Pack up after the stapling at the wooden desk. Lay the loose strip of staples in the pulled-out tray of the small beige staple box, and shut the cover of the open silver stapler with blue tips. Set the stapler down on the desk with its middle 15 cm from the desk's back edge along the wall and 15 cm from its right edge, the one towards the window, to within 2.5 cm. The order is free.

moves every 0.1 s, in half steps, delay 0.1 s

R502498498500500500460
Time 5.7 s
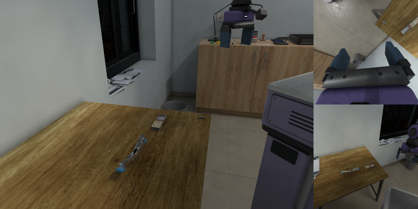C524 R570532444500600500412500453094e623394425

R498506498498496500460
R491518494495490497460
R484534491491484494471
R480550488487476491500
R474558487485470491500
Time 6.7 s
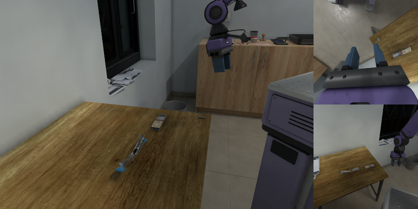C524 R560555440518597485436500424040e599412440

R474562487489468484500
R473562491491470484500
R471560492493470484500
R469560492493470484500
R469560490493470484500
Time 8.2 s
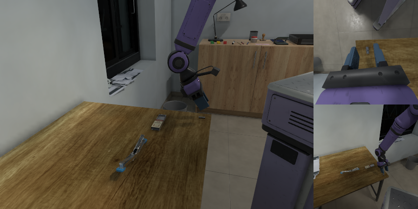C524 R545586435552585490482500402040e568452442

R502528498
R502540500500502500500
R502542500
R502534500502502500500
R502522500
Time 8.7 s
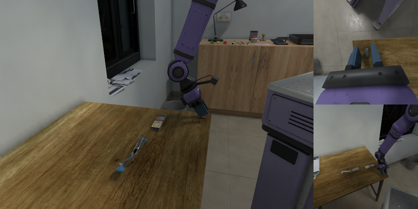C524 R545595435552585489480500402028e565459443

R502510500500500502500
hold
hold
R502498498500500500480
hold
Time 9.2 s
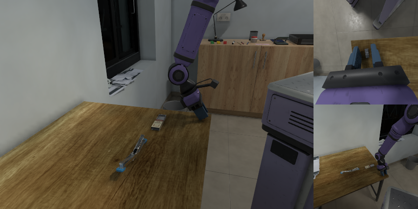C524 R545598436552585489480500402027e564461443

hold
hold
hold
R502488500500500500497
R502474500500500500505
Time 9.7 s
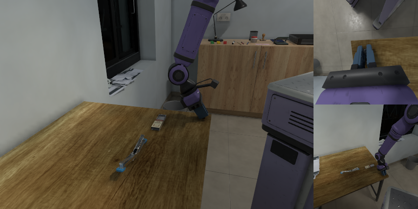C524 R545598436552585489480500402009e564461443

R500464498
R502464498
R502476498
hold
hold
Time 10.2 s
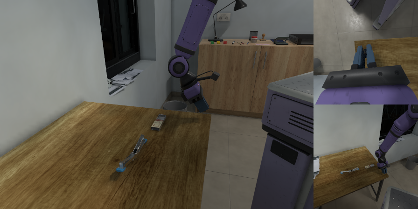C524 R545591436552585489480500402009e566455443

R502498498
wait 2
R502496498
hold
R502496498
hold
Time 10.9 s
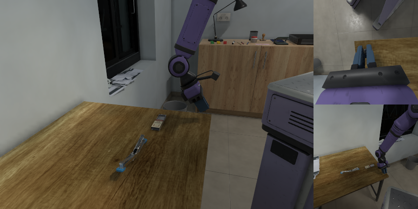C524 R545590435552585489480500402009e566455443

hold
R491492496501514504500
R477486493502528509500
R461480492505544513500
R449478490507556516500
R443482491509562516500
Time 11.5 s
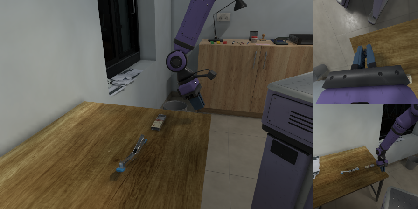C524 R539587434542589480456501410009e568452444

R440488492511564516500
R440492492513566515500
R444494493516566513500
R444498493518566512500
R447498491518564510500
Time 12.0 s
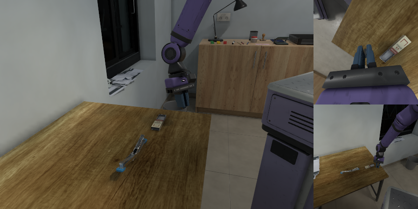C524 R522585432514596474412501453009e569448442

R446500495519564506500
R447500500520564504500
R447500500518562502500
R449498500518556502500
R462498498515544499500
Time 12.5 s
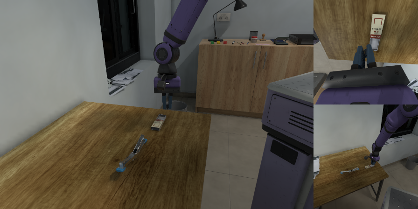C524 R507586432499599488401501511009e565449425

R476496495511530498500
R490496498506516499500
R498496500502504500500
hold
hold
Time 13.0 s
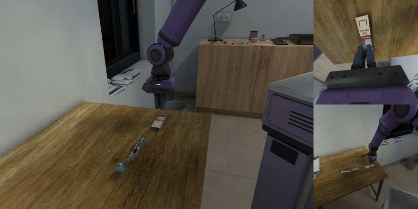C524 R502585431498600495405500530009e563452413

R502514500
R502532500
R500542500
R500542498
R502532498
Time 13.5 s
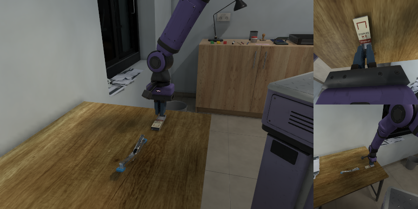C524 R502593432498600495405500530009e561457414

R502520500
R502508500
hold
hold
hold
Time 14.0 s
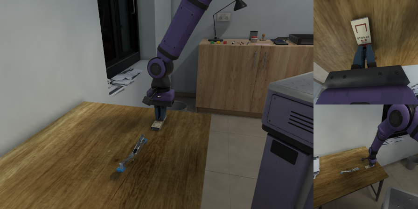C524 R502597432498600495405500530009e559461415

R502498500500500500540
R500498500500500500540
R500498500500500500531
R502498498
hold
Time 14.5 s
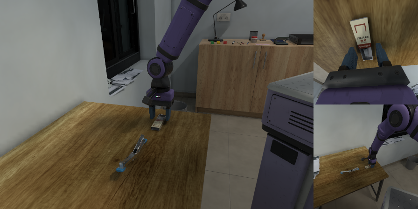C524 R502597432498600494405500530050e559462415

hold
R502484500
R502462500
R497440485
R491424464504500499500
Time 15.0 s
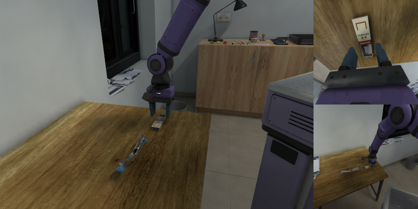C524 R502592432498600494405500530050e560459415

R481432441509498498500
R473454423511498498500
R465472409511500496500
R464480405511500496500
R466486405513500496500
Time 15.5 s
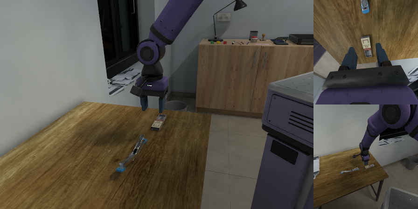C524 R494579412501600502404500530050e563453396

R464490397513500496500
R464498395513500496500
R467506398513500498500
R471512400511500498500
R469510400511500496500
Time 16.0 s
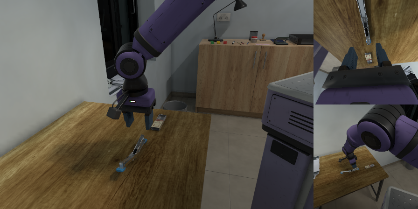C524 R485579385504599514404500530050e564464373

R465512397513498496500
R466516404511498498500
R471516423508500500500
R479512443506500499500
R491506464504500499500
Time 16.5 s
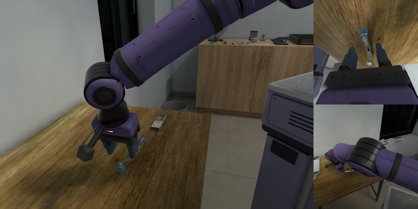C524 R475583361507597524404500529050e564485361

R497500483
hold
hold
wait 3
R502498502
hold
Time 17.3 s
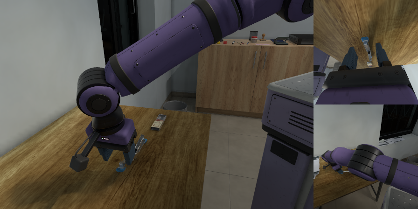C524 R474584358508597525404500529050e564491360

hold
hold
R502510498
R500524498
R502536498
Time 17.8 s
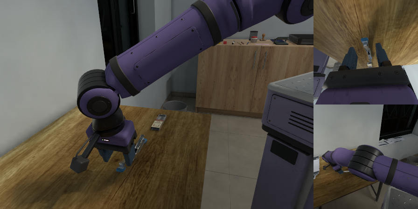C524 R474586358508597525404500529050e564492361

R504540499
R504534499
R504524499
R502510498
hold
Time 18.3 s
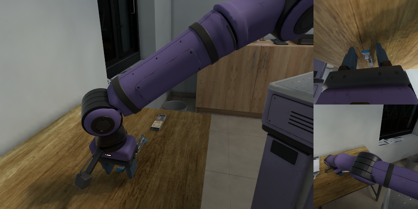C524 R475595357508597525404500529050e563500361

R502498500
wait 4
R502498498
hold
hold
hold
R502496498500500500464
hold
hold
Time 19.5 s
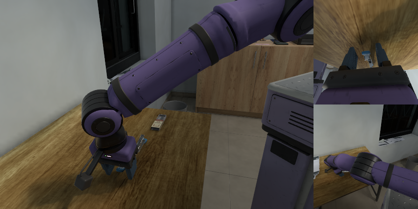C524 R475595357508597525404500529040e563500362

R502498500
hold
R502498500500500502494
R502496500495500503500
R500490500487500504500
R502484502478500508500
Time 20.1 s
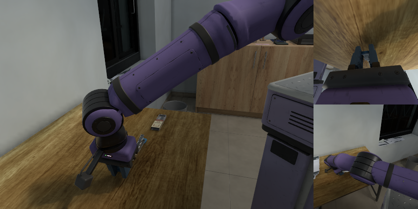C524 R475595357507597524404500529019e563499361

R501480504469500510500
R504478503463500511500
R503478507463500511500
R505476507463500511500
R505474507463500511500
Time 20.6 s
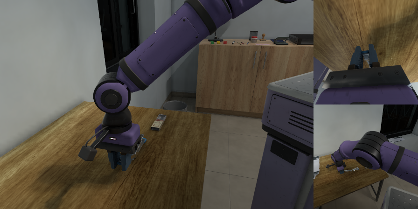C524 R475590359498600496404499529019e561481370

R506474509461500511500
R507474514463500511500
R507476516463500511500
R507476516463500511500
R509478518463500511500
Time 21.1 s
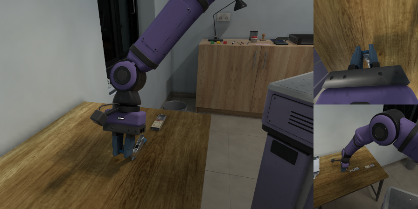C524 R476584361488592463404499529019e558468393

R508480520461500511500
R509482524461500511500
R511482527461498511500
R513484529463498511500
R512488533463500511500e512546613
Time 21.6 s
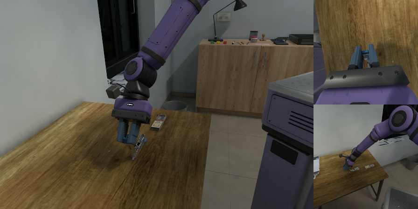C524 R478579367480572434404500529019e557470425

R511490535461500511500
R515492538461500511500
R519500547469500510500
R521514559483500505500
R522528562502500498500
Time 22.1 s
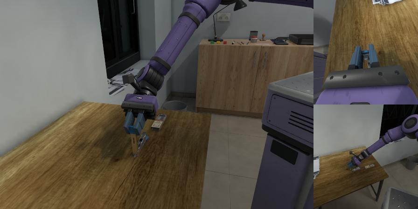C524 R481577377473545415404499529019e562483454

R521538549524498493500
R515540536535498489500
R511540529539500487500
R509542528537500487500
R508546530533500490500
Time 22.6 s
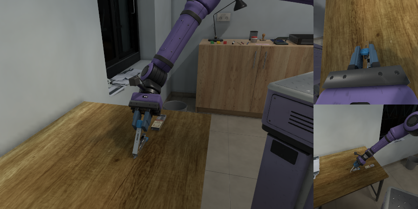C524 R485584390477561424404500529019e563476452

R507546528526500493500
R506540520
R504528511
hold
R502492498
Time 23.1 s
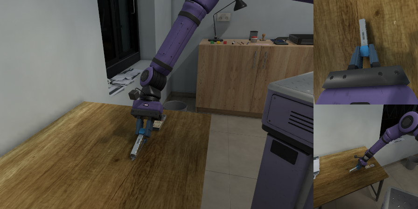C524 R486595396480574435404500529020e560477444

R504476501
R504464501
R504464501
R502472498
R502486498
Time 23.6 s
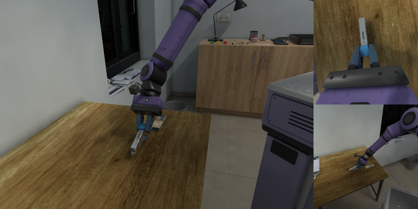C524 R486589397480574436404500529019e561471444

hold
hold
R487492514500508500500
R470488529500516500500
R456486548500526500500
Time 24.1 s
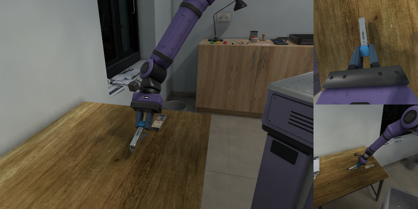C524 R485587398479574436405500531019e561470444

R447486561500534500500
R441490570500536502500
R439494569502538502500
R439498569502540500500
R440498566500538500500
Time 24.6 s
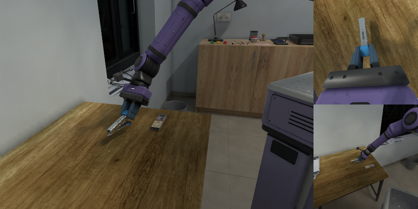C524 R470585414461574445419500558019e562473447

R436496567500538502500
R431496570502538502500
R435496571502538500500
R440500574500538500500
R451518562500532502500
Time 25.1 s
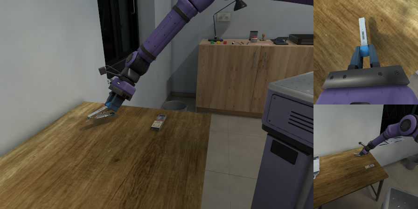C524 R452585433445574463444500583019e559480445

R460536547502526502500
R477544524
R491536504
R500520498500502500500
R502504498
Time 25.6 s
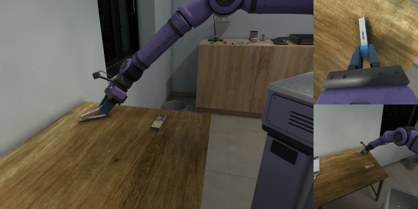C524 R443594444438574474460500592019e557494442

hold
hold
R502498498500500500540
R502498498500500500540
R502498498500500500535
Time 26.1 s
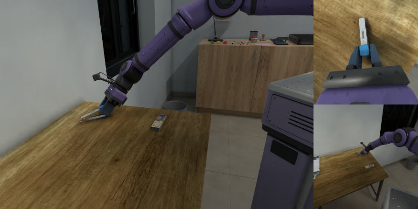C524 R443595444438574474461500592036e557495442

hold
R502494498
R500476500
R500454502
R505432503
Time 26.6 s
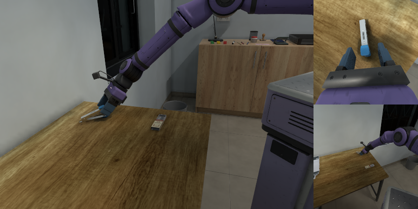C524 R443592444438574474461500592060e557494441

R511416506
R519412508
R523420509
R521436506
R515454505
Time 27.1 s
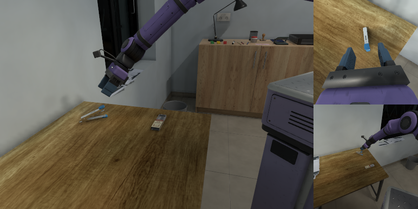C524 R447571446438574474461500592060e560474443

R508478502
R502490500
hold
hold
hold
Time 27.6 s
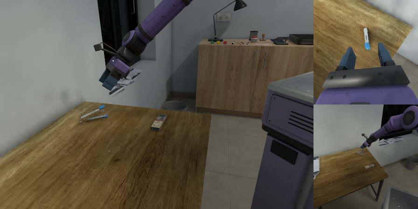C524 R448567446438574474461500592060e562468443

hold
hold
hold
hold
hold
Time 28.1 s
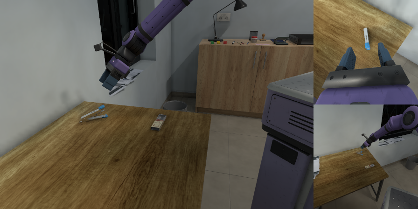C524 R448567446438574474461500592060e562468443

done
